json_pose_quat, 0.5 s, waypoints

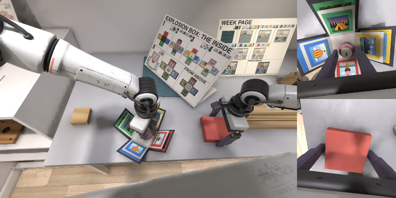R 320 -350 15, 0 0 -100, 97 -24 0, 128. L 354 -42 43, 0 0 -100, 80 -60 0, 50. Base. Head -10 54. Camera 142 -13 563, 58 -10 -81, -17 -98 0
{"right": {"position": [0.320, -0.350, 0.015], "rotation": [0.001, -0.788, -0.616, 0.002], "gripper": 0.128}, "left": {"position": [0.354, -0.042, 0.043], "rotation": [0.000, 0.894, 0.447, 0.000], "gripper": 0.050}, "base": [0.000, 0.000, 0.000], "head": [-0.173, 0.941]}

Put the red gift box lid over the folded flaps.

{"right": {"position": [0.320, -0.350, 0.016], "rotation": [0.001, -0.789, -0.614, 0.001], "gripper": 0.103}, "left": {"position": [0.354, -0.042, 0.044], "rotation": [0.001, 0.893, 0.451, -0.002], "gripper": 0.025}, "head": [-0.173, 0.940]}
